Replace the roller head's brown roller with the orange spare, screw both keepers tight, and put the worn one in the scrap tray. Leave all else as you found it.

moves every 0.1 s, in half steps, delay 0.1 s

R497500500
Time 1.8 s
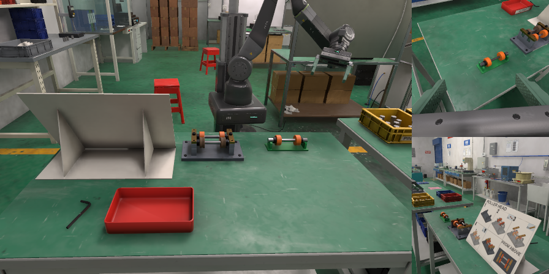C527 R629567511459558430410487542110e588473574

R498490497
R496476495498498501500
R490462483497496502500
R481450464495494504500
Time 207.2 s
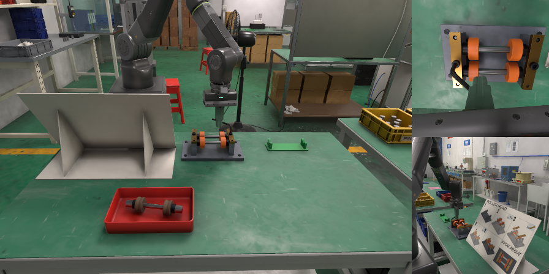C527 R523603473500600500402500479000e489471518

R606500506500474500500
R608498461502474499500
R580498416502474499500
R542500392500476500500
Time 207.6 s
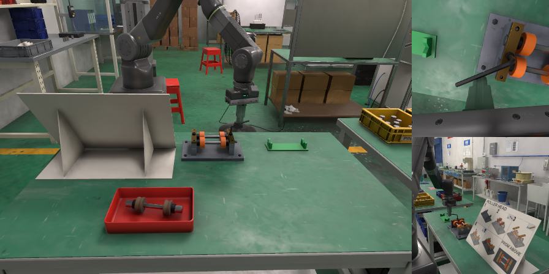C527 R545603471499600500408500461000e499481516

R499498397499482498500
R470498415500488497500
R455496439
R452498458499502498500
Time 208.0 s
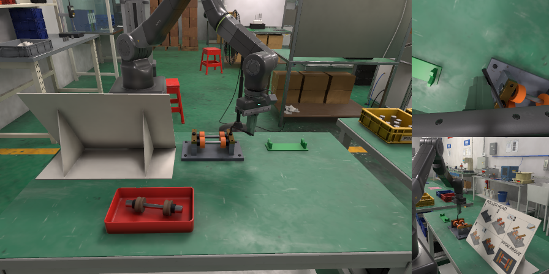C527 R544603450500600501414500450000e497487505

R454498474497516500500
R457498485498530501500
R456498490500546500500
R455498493500558500500
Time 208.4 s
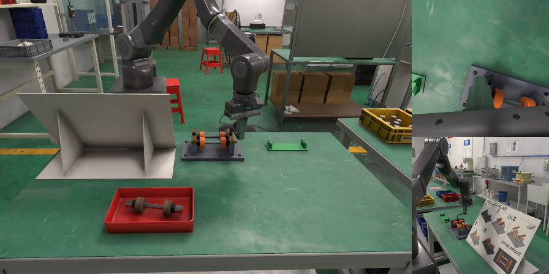C527 R535603444500600500407500464000e492485502

R452498498500564500500
R451500504498566501500
R451500511500564503500
R452500516501564502500
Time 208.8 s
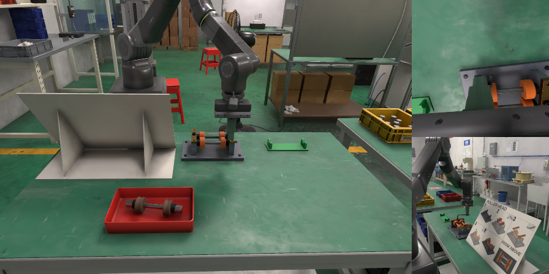C527 R527603444501600499401501512000e488481502

R452500523501564502500
R454500529502564503500
R456502535502564503500
R458502541502564503500
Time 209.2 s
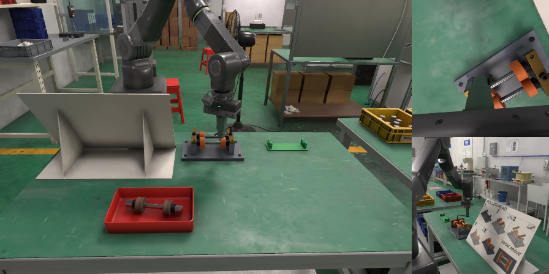C527 R520603447501600499418502557000e484476503

R463502547502564503500
R466502552504564502500
R473502557505564504500
R479504560505564504500
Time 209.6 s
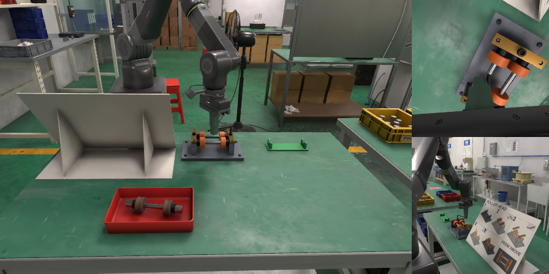C527 R514603454502600498455503589000e482472507

R486504562505564504500
R491504566507562502500
R500504567506562501500
R506504562506560501500
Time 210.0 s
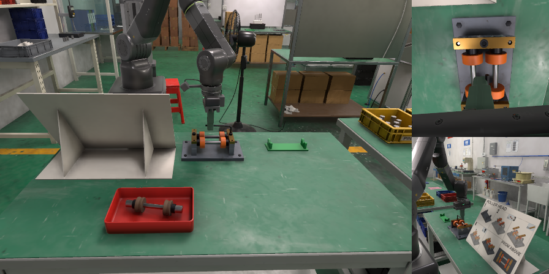C527 R512603462501600498502502600000e482469512

R509504553506544501500
R511504542507526500500
R509504533507512500500
hold
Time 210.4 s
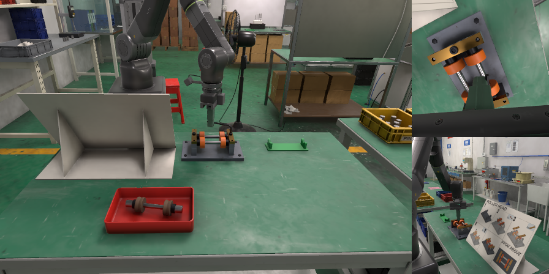C527 R513603467500600498531502595000e483468514

hold
hold
R506504511
R502504496504496499500
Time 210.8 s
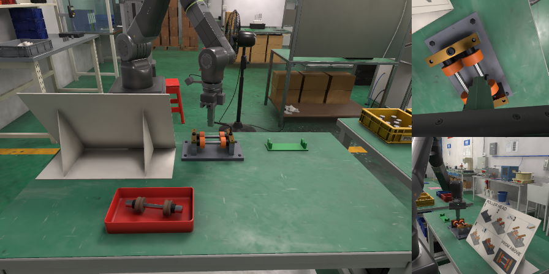C527 R513603467500600498532502595000e483468514

R501504484
R502498476504496499522
R505478484502496499500
R509458498496498501500
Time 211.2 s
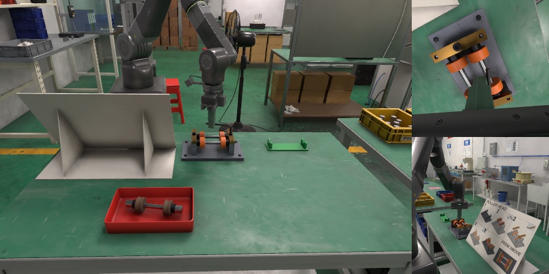C527 R514601464500600500529500596005e482469512

R525460514484500505500
R539472526473500510500
R533486521458500514500
R519500506449500515500
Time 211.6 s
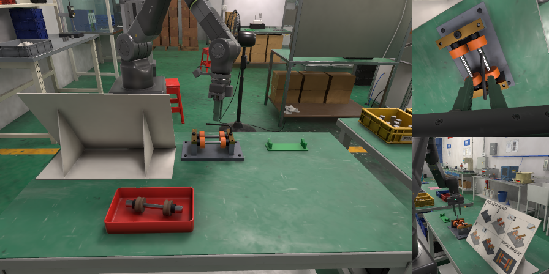C527 R520595466493597479528522593022e486466521

R512506503445500516500
R511508504441500518500
R512508503439498518500
R511508502434498519500
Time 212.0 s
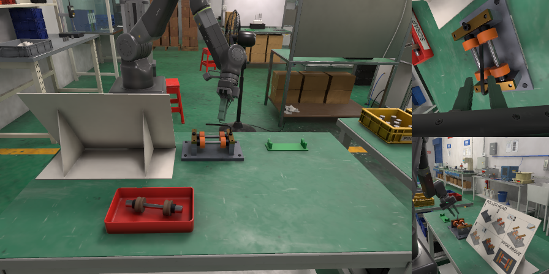C527 R523597467481578440522563574022e496473527

R511506502430500519500
R512506499428500521500
R508508497428498521500
R502508496433500520500
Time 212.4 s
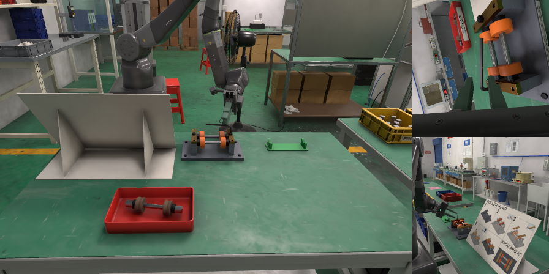C527 R526599467473533410509594532022e515493530

R500508497441500518500
R496506495459500512500
R493502490478500507500
R491498484
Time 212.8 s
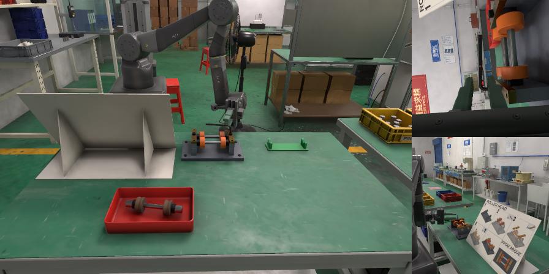C527 R526600466472501404501600501022e523511528

R493498483498502501478
R494498489
hold
hold
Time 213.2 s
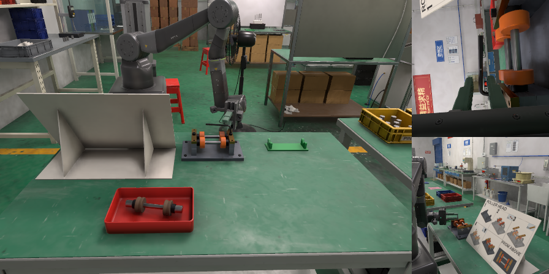C527 R525600463471500404500600500012e522512526

hold
hold
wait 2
R496490501
R497480500
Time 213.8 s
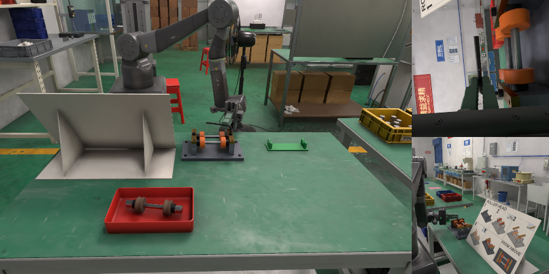C527 R525599463471500404500600500006e522511526

R502474493500504500500
R507474482500506500500
R505470466503512500500
R500464453510518503500
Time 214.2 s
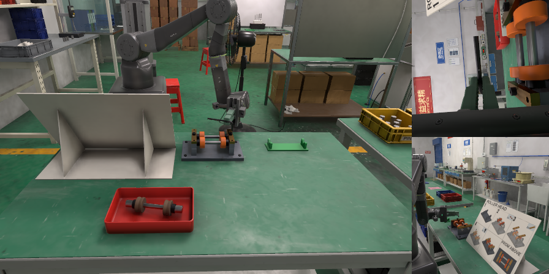C527 R527594459466501406500600501006e520507524

R486458433520524510500
R467458418531532519500
R446470413546534528500
R430484418558532532500
